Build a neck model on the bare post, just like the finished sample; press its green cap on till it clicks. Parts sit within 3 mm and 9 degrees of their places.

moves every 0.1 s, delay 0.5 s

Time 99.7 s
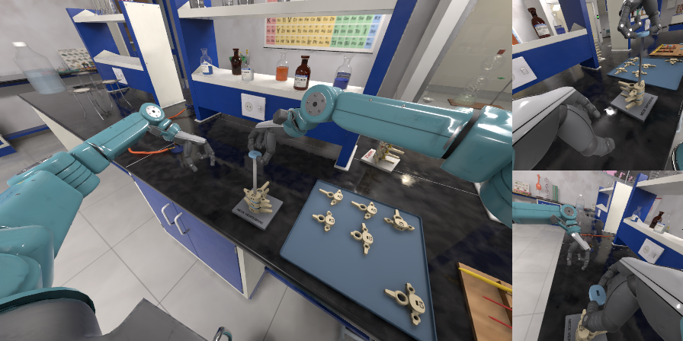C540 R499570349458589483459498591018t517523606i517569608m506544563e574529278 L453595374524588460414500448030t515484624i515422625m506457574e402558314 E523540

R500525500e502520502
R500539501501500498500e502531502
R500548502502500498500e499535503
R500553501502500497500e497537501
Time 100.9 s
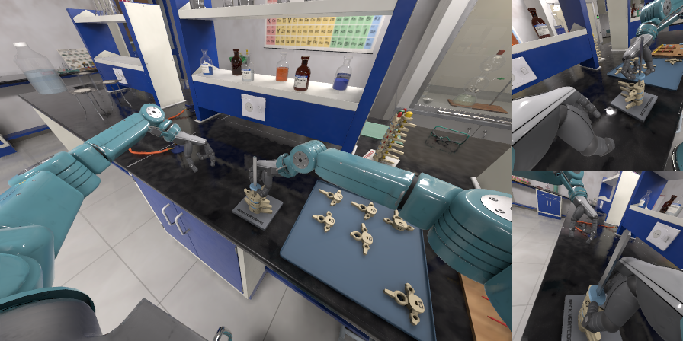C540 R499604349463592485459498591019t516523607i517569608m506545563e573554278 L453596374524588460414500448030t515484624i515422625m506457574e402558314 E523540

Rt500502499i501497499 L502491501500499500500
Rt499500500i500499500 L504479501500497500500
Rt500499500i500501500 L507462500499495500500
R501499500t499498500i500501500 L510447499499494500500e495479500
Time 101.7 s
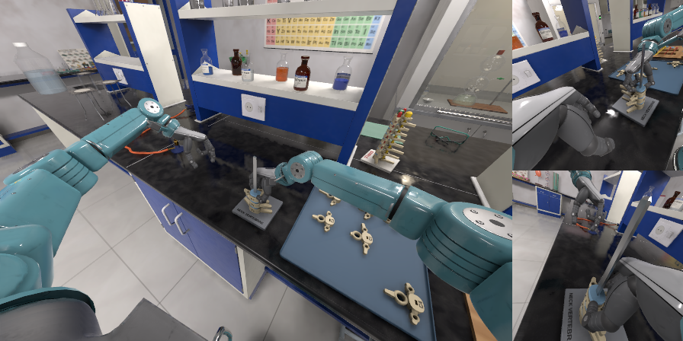C540 R499608349464592486459498591020t517523606i517570608m506545563e572556278 L455586374526588461417500445030t515484624i515422625m506457574e401556314 E523540

R547483496499503501500t500498500m500498507 L541448496499490500500
R557491482498505502500m500500506e555494477 L551457496499490500500
R562496474499505502500m500500505e560495469 L561470494500490499500
R563498471499505502500e556498464 L567481494500490499500
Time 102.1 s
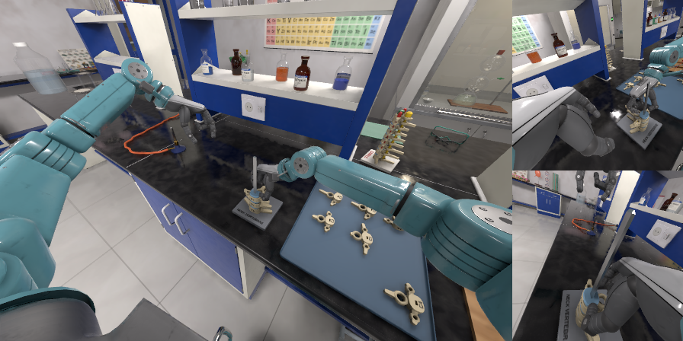C540 R504602350464592486459498591026t516519607i517574607m506545563e575553278 L461559373531588464424500435030t515484624i515422625m506457574e401546316 E523540

R562498471498505502500m500500502e550500460 L568492494500491499500
R563499471498505502500e544501458 L568498494500491499500
R563499470498505502500e539502456 L570500494500491499500
R562499469498505502500e534501454 L571499495500492499500
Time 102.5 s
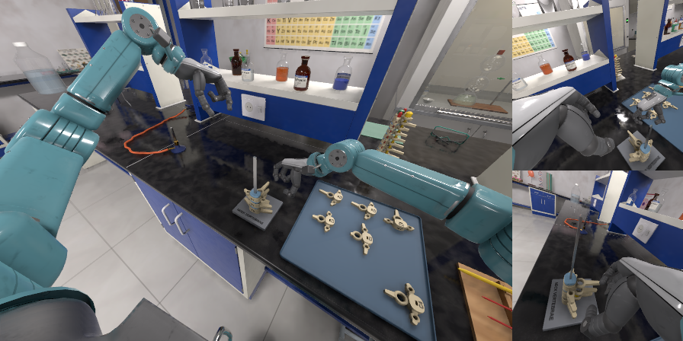C540 R526597345462591487464498593029t516517607i516577608m506543572e595551269 L482540371536588469434500425030t515484624i515422625m506457574e411539322 E523540

R560499469498505502500e529500454 L571499495500492500500
R555499471498505502500e523500456 L570500495500491500500
R544500477498504502500e515501467 L570506494501491499500
R532500485e509500477 L568512493501490499500
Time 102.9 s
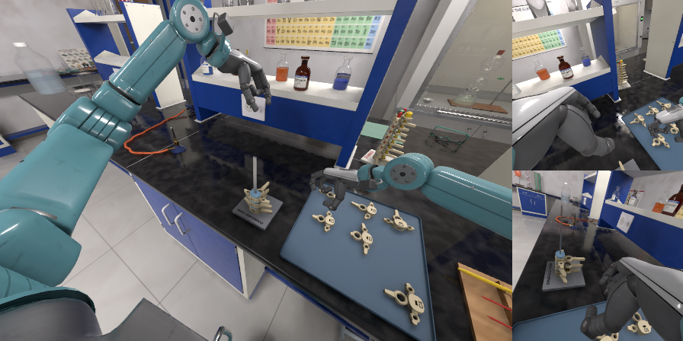C540 R553597332458590489472498596029t516517607i516577608m506543574e615551250 L512538368540588473445500417030t515484624i515422625m506457574e428536328 E523540

R520500491499501501500 L561526494500489499500
R512499496 L553539496500489499500
R505500498 L539554497500489499500e528519495
L525564498500489499500
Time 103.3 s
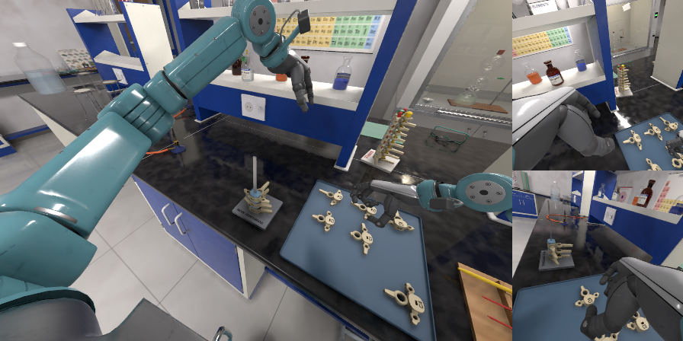C540 R576596320455589491479500598029t516517607i516577608m506543574e625551232 L542538365543588478455499411030t515484624i515422625m506457574e451531329 E523540

L512569498500490499500
L506571497500491500500
R500500500500501500500 L504571498500492500500
L504571500500492500500e505534493
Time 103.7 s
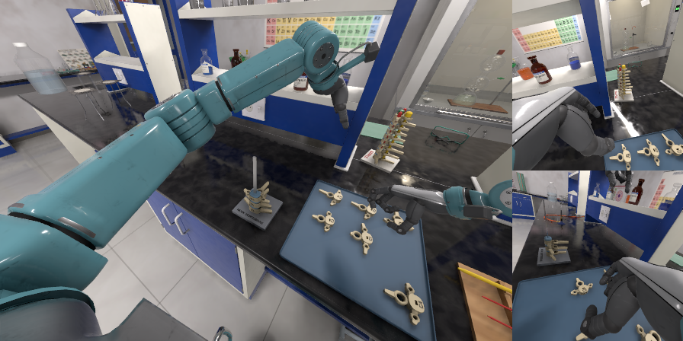C540 R582596317454588491480500598029t516517607i516577608m506543574e626551228 L565553363546587485470500405030t515484624i515422625m506457574e469535326 E523540

L504570501500491499500e510532491
L505565500501492499500e512531488
L504553499501494500500e511526488
L502539499e509518490
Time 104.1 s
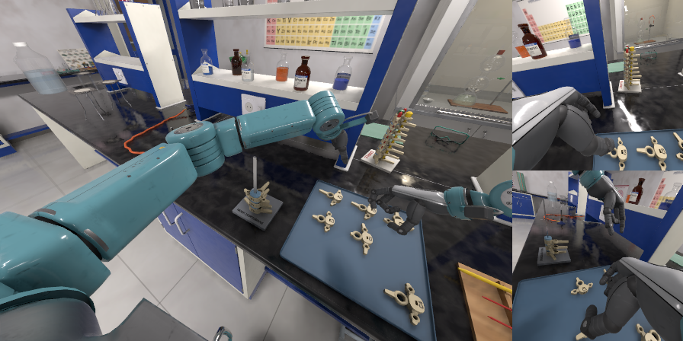C540 R582596317454588491481500598029t516517607i516577608m506543574e626551228 L570583362548587491483499401030t515484624i515422625m506457574e471551324 E523540

R500500500 L500525500500498500500
L500514500
L499507500
hold
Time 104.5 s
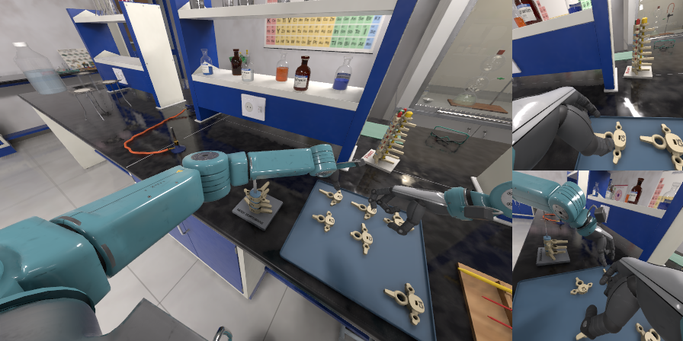C540 R582596317454588491481500598029t516517607i516577608m506543574e626551228 L572610362550587497494500400030t515484624i515422625m506457574e475563320 E523540

L500500500
hold
L501500500
L504502500
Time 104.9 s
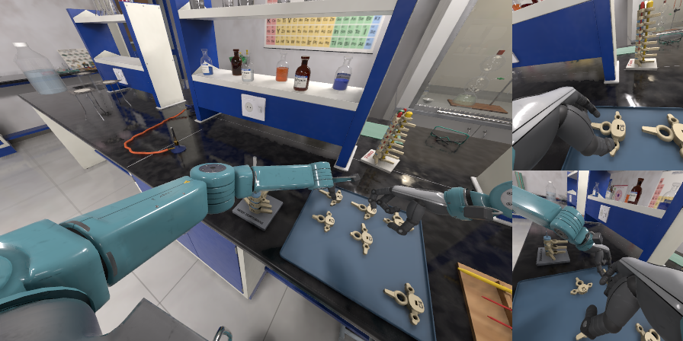C540 R582596317454588491481500598029t516517607i516577608m506543574e626551228 L572618362550587498496500400030t515484624i515422625m506457574e477567318 E523540

L509505499
L515508499
L517511500500501500500
L513512500
L506511499
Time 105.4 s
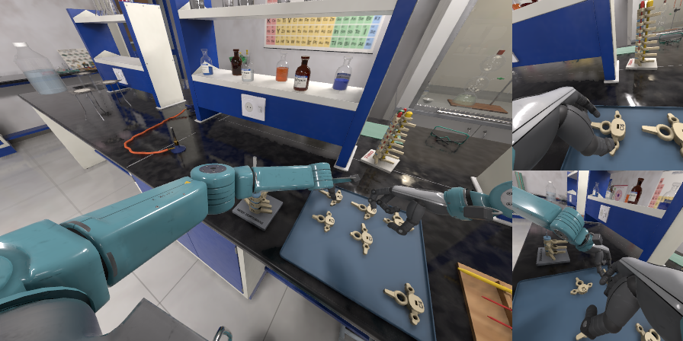C540 R582596317454588491481500598029t516517607i516577608m506543574e626551228 L572618362550587498496500400030t515484624i515422625m506457574e478567317 E523540

L502509500
L500508501
L500505500
hold
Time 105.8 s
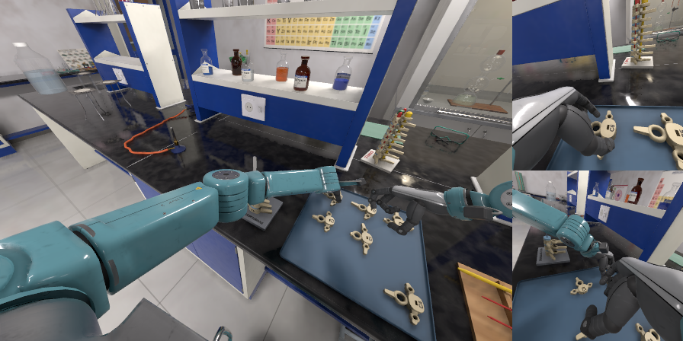C540 R582596317454588491481500598029t516517607i516577608m506543574e626551228 L578623362550587497495500400030t515484624i515422625m506457574e486568312 E523540

hold
hold
R508501498500503500500 L500501500t500495500i500505500
R517502494500507500500
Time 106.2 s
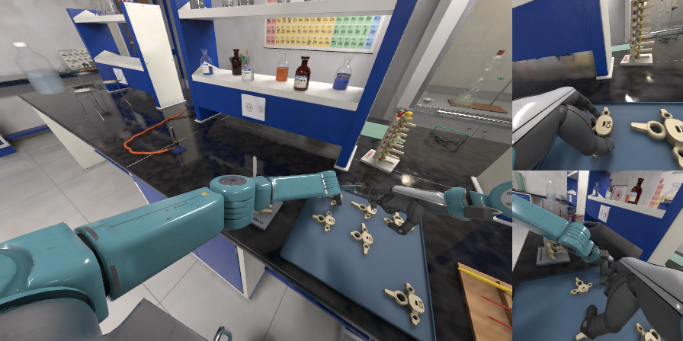C540 R582596317454588491481500598029t516517607i516577608m506543574e626551228 L579626362550587497495500400030t515484624i515422625m506457574e488569310 E523540

R531503490500514500500 L501501500t500495500i500505500
R544503487500520499500 Lt500496500i500505500
R555505482500525499500 Lt500496500i500505500
R559506479500528499500 Lt500501500i500501500
R561507479500529499500 Lt500497499i501504499
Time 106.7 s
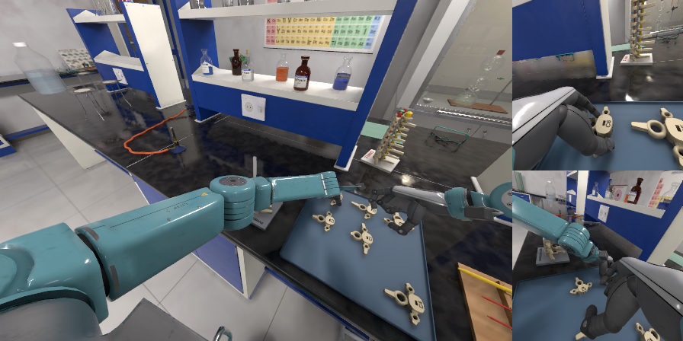C540 R584596316454588492484500599029t516517607i516577608m506543574e627551225 L579626362550587497495500400027t515482624i515424626m506457574e488569310 E523540

R561508480500529500500 L500498500t500492498i501508498m500500497
R561508480499529500500 L500491500t501489498i501510498
R560508479499529499500 L499483500m500500497
R560506480500529499500 L498474500500502500500t501490498i501510498m500500497
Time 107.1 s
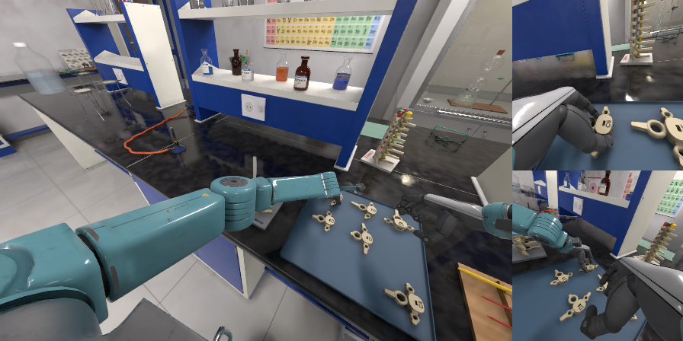C540 R604598310454589507515500599029t516517607i516577608m506543574e630549209 L579626362550587497495500400022t515479625i515428626m507457574e488569309 E523540

R561506480500529499500 L497466500500505500500m500500497
R561506480499529499500e499496493 L494455500500511500500m500500497e478479522
R561506480499530499500e500497498 L491446500500516500500e474473524
R562505480499530499500e500500503 L489439501500520500500m500500497e475470521
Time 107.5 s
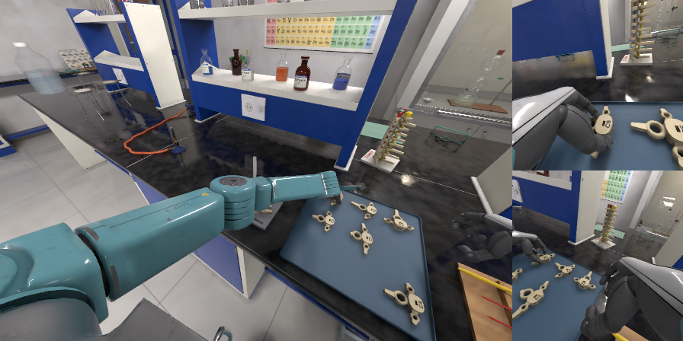C540 R630602302461589525555501583029t516517607i516577608m506543574e630547197 L579624362550587497495500400020t515478624i515429625m507457571e487568311 E523540

R562506480499529499500 L489436502499522500500
R559506482499528499500 L488435501499523500500m500500497
R553508486499526499500 L487436500500523500500
R538511491500519499500 L479439500500525500500
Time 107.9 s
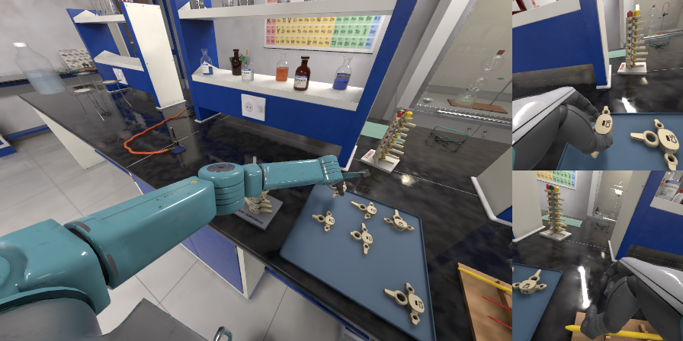C540 R657604294476589538585501553029t516517607i516577608m506543574e629546193 L577607362549587492484500401020t515478624i515429625m507457568e478560320 E523540

R523514494500512500500 L468444499499527500500m500499499
R511513497499506500500 L456456496499528500500
R504509500 L447469494500528500500
R500505501 L440484494499527500500
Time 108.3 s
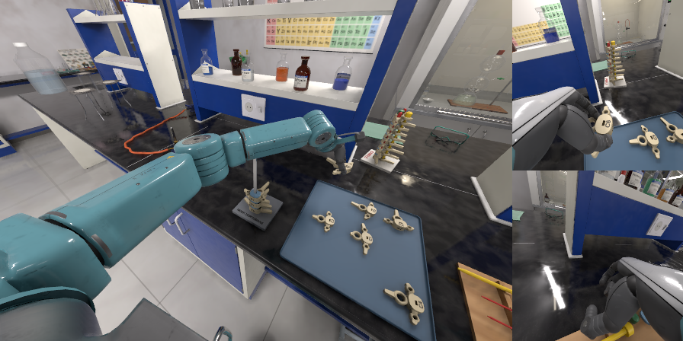C540 R683607285494590544599501513029t516517607i516577608m506543574e630548198 L572581362544587477454500411020t515478624i515429625m507457565e471548325 E523540

L437495494499525500500e464503506
L436501494499523500500
R500500500 L437503494499522501500
L438504494499522501500
